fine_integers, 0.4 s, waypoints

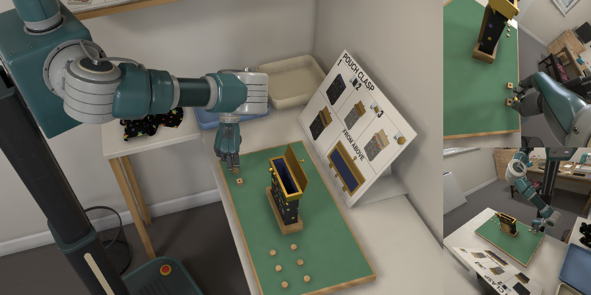R 414 -63 73, 0 0 -100, -68 -73 0, 4, tips 15 39 124, 23 56 125, 6 60 125, -10 43 56, -22 41 52. Base. Camera -58 -823 1066, 34 61 -72, 82 -57 -9
41354,-6323,7338,-29209,11474,8,434,1499,3860,12389,2341,5575,12485,635,6012,12488,-964,4256,5634,-2184,4138,5153,0,0,0

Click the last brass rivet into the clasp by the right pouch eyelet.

41265,-6424,9502,-29218,11486,27,0,1581,4460,12172,2282,5362,12406,654,5710,12376,-973,4281,5623,-2153,4141,5150,-5,-1,-1
